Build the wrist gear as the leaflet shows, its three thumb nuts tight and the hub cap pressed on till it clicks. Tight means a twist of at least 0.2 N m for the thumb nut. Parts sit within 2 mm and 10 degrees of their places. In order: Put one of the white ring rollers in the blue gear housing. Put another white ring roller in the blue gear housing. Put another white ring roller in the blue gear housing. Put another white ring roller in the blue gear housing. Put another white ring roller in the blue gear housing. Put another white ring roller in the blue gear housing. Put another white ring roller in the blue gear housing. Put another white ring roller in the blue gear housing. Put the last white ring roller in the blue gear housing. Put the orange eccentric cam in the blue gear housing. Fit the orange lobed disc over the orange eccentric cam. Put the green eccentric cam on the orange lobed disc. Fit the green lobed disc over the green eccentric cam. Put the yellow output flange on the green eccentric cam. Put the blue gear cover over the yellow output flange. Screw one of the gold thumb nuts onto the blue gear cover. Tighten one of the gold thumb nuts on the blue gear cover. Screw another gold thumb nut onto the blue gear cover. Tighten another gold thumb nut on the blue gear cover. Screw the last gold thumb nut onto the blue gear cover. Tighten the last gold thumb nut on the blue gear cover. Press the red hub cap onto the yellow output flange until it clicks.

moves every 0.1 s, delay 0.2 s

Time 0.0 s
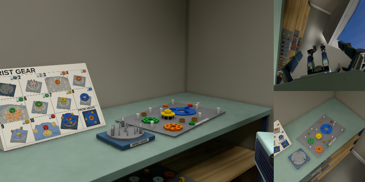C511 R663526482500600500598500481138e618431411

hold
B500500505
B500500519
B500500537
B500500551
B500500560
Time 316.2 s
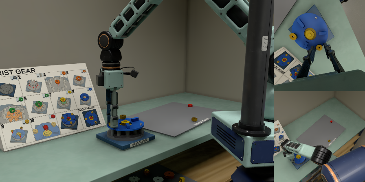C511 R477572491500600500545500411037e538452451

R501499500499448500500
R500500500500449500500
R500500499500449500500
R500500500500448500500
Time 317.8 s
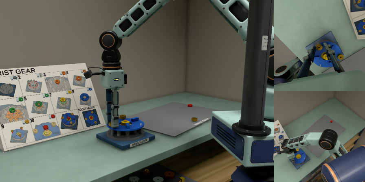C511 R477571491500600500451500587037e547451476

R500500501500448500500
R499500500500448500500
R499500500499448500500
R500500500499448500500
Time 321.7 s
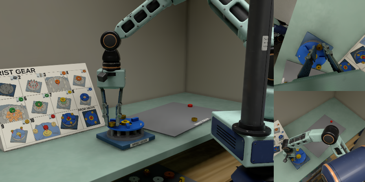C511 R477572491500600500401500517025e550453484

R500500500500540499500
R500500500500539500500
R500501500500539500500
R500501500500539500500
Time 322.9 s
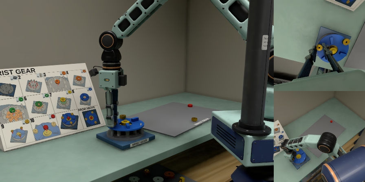C511 R477572491500600500533500594025e545450470

R500500500500539500500
R499500500500538500500
R499500500500539500500
R499500500500539500500
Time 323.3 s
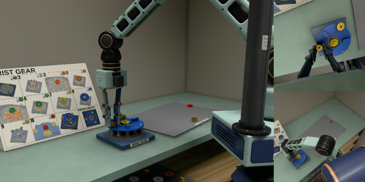C511 R477572491500600499581500559025e543450466

R500500499500540500500
R500500499501539500500
R500500499500539499500
R500500500500539499500
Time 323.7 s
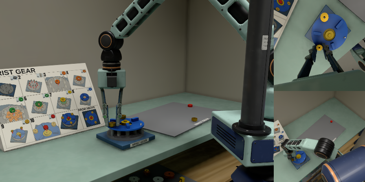C511 R477572491500600500600500494025e541450460

R500500500500539500500
R500500499500539500500
R500500499500539500500
R500500499500539500500
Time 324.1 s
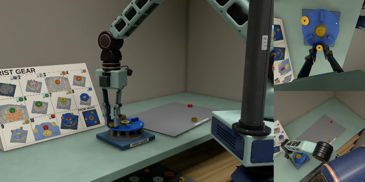C511 R477572491500600499579500439025e539451456

R500499500500539499500e494504485
R500499500500539499500
R500499500500539500500
R500499500500539500500
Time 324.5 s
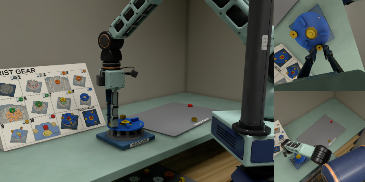C511 R477572491500600499537499407025e537452451

R500499500500539500500
R500499500500538499500
R500499500500531499500
R500499500501522500500
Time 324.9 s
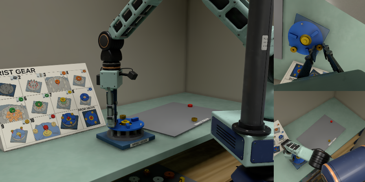C511 R477572491500600499478499402025e535454446

R500499500501511500500
hold
hold
R500499500500500500500
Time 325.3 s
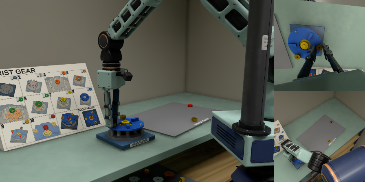C511 R477572491500600500452500412025e534455443

hold
hold
R500499500500500500514
R500499500500500500512
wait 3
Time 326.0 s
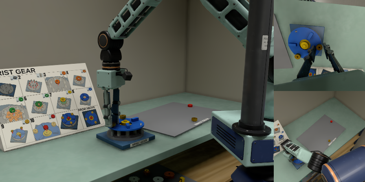C511 R477571491500600500452500412037e534455443

R501500500500494500500
R501500500500485500500
R500501500500474500500
R500501500500465500500
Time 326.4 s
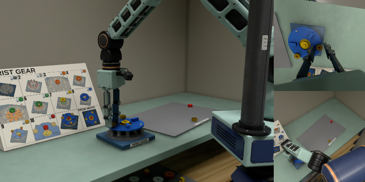C511 R477571491500600500459500409037e534455444

R500500501500456500500
R500500501500451500500
R500500500500449501500
R500500500500449500500
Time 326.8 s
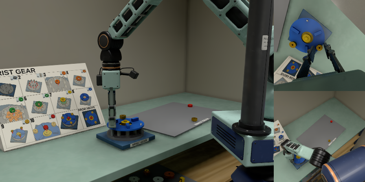C511 R477572491500600500516500401037e536453448

R501499500500449500500
R500499500499447500500
R500500500499449500500
R499501500500448500500
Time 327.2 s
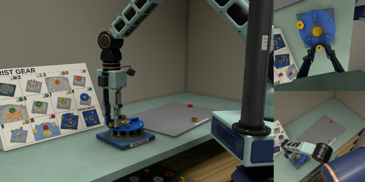C511 R477572491500600500587500451037e540451456

R500500500500448500500
R501499500500449500500
R500500500500449500500e505500511
R500501500499448500500
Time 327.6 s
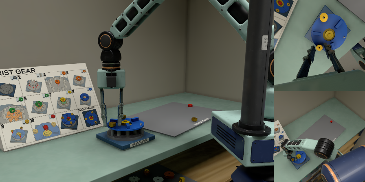C511 R477572491500600500596500527037e542450463

R500501500499448500500
R500500501500448500500
R500500499500449500500
R500500499500448500500
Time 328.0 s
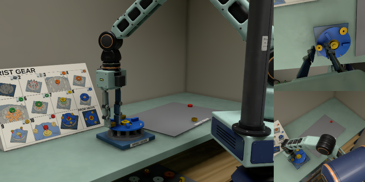C511 R477572491500600500556500583037e544450467

R500500500500448500500
R500501500500447500500
R500501500499448500500
R500500500499449500500
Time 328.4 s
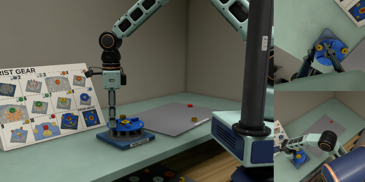C511 R477572491500600500479500598037e546451473

R500500500500449500500
R500500500500449500500e504503511
R500501500500448500500
R499501500500449500500
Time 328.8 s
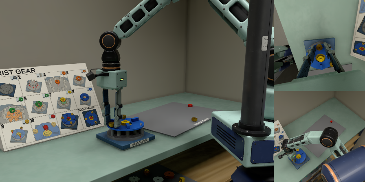C511 R477572491500600500411500545037e549453481

R500500500500448500500
R500499500500449500500
R500500499499449500500
R500500500499449500500
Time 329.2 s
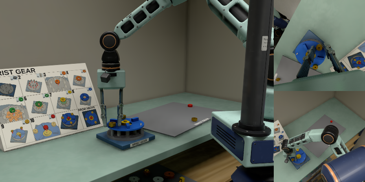C511 R477572491500600500403501477037e550454486

R500500500500448500500
R500500500500448501500
R500500500499457500500
R500500500500469500500
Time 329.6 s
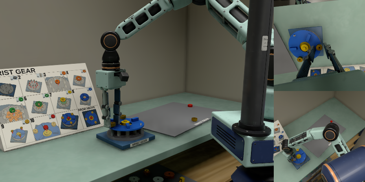C511 R477572491500600500448500415037e553458493

R500500500500481500500
hold
hold
R500501500500501500484
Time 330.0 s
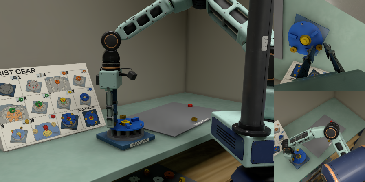C511 R477572491500600500486500401037e554461498

hold
hold
hold
hold
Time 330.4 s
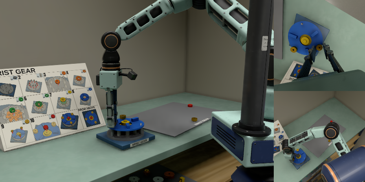C511 R477572491500600500485500401025e554461498

hold
R500500500500500500495
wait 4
R500500500500508500500
R500501500500517500500
R500501500500527500500
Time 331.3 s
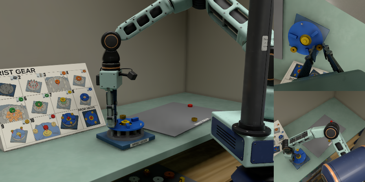C511 R477572491500600500484500401025e554461498

R500501500500535500500
R500500500500539500500
R500500500500539500500
R500500500500538500500
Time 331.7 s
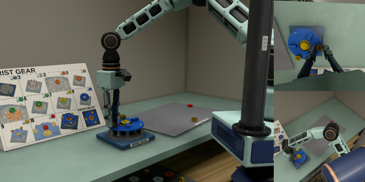C511 R477572491500600500436500423025e553458493

R500500500500539500500
R500500500500540500500
R500500500500539500500
R500500499500539500500
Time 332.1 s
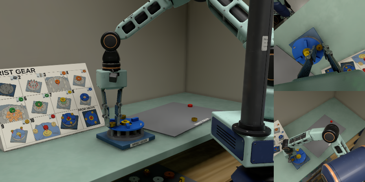C511 R477572491500600500406500466025e552456490

R500500499500539500500
R500500499500539499500
R500500499500539499500
R500500499500539500500
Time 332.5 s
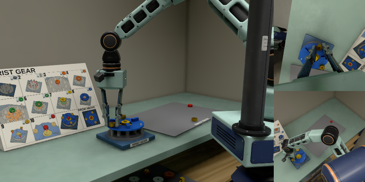C511 R477572491500600500403500525025e550453485

R500500499500539500500
R500500499500538499500
R500500499500539499500
R500499499500539500500
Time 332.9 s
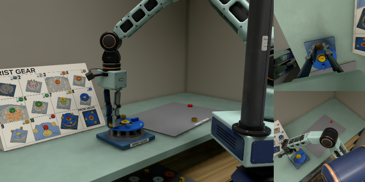C511 R477572491500600500434500575025e548452480

R500499499500539500500
R500499500500540500500
R500499500500539500500e494498486
R500499500500538500500
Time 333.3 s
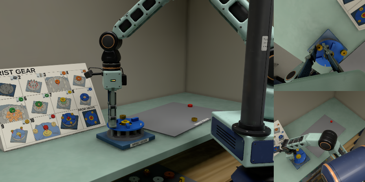C511 R477572491500600500497500600025e546451473

R500499500500539500500
R500499500500540500500
R500499500500539499500
R500499501500539499500
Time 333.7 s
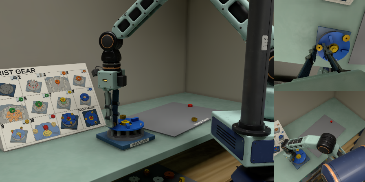C511 R477572491500600500554501584025e544450468

R500499501500539500500
R500499501501540500500
R500499500501540500500
R500499500501539500500
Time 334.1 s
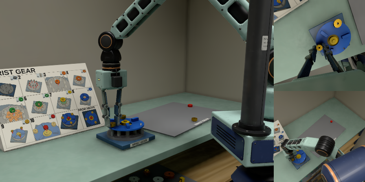C511 R477572491500600499589500546025e543450465

R500499501500539500500
R500499501500539500500
R500499501500540500500
R500499500501540500500
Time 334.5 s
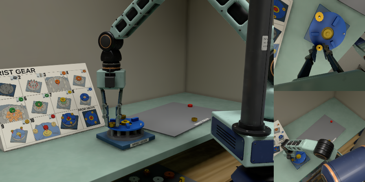C511 R477572491500600499599500488025e541450460

R500499500501538499500
R500499500500539499500
R500499500500540500500
R500499500500539500500
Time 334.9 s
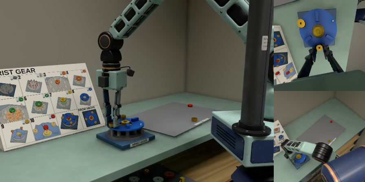C511 R477572491500600500574500433025e539451455

R500499500500539500500
R500500500501539500500
R500500500501538499500e493505484
R500500500500539499500
